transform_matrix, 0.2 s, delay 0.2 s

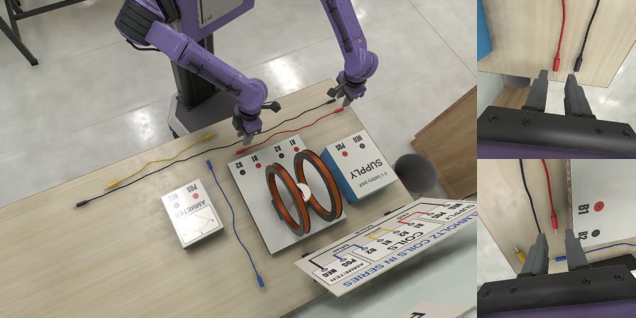R 523 -221 97, 9 -15 -98, 97 -21 12, 28. L 630 153 95, 2 11 -99, -96 28 1, 28. Base. Camera 846 -562 1059, -27 27 -93, 64 77 4
right matrix: 0.221 0.971 0.093 0.523 0.967 -0.206 -0.152 -0.221 -0.129 0.123 -0.984 0.097; gripper: 0.028
left matrix: -0.283 -0.959 0.025 0.630 -0.952 0.284 0.115 0.153 -0.117 0.009 -0.993 0.095; gripper: 0.028
base: 0.000 0.000 0.000

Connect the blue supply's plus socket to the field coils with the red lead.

right matrix: 0.266 0.962 0.060 0.525 0.956 -0.255 -0.146 -0.225 -0.125 0.096 -0.988 0.060
left matrix: -0.257 -0.966 0.024 0.632 -0.959 0.258 0.115 0.159 -0.118 0.007 -0.993 0.058
